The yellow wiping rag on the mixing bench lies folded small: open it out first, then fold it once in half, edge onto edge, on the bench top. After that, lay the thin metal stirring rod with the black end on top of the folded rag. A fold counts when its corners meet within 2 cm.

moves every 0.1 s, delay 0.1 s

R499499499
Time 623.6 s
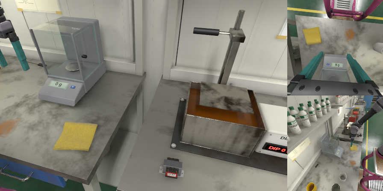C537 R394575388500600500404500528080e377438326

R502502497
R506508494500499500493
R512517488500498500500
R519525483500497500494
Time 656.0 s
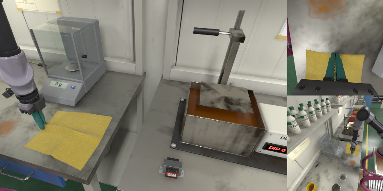C537 R400638380500600500525500597002e400478374

R510490496502500508500
R518481494504500513500
R523474493505500517500
R529469491505500520500e560487437
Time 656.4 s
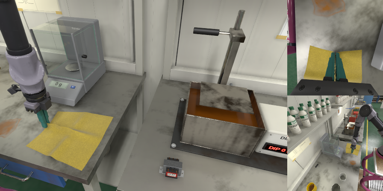C537 R407632378483598505525500597002e422473357

R531464491505500523500e551490437
R532460492505498524500e540493443
R532457492505495522500
R530455491504493520500
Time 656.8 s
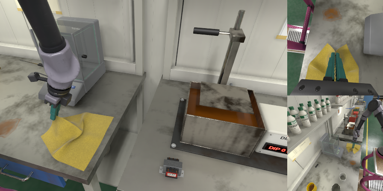C537 R421615374452587511522500598002e438470334

R529455491503490518500
R529455490501485514500
R529457490500481510500
R530459489500477507500
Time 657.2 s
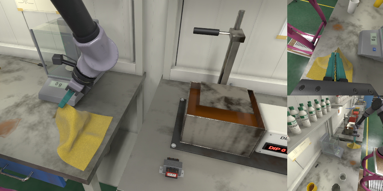C537 R434596370434575501501500600002e442469325

R531461488499474504500
R532462488498472503500
R533463488499472502500
R531468489499475502500
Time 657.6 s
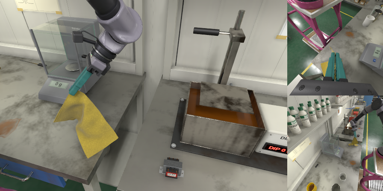C537 R449580365435572474463500593002e442470327

R528474490498477502500e503507506
R525482491498477500500
R523486491498475497500
R522488492497473496500
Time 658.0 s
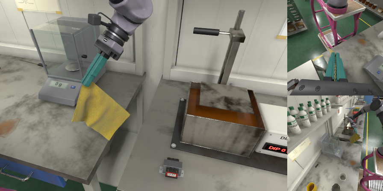C537 R461572361449571453433501575002e442471330

R523488492497472496500
R525490492497472496500
R526491492497472495500
R523492494497475496500
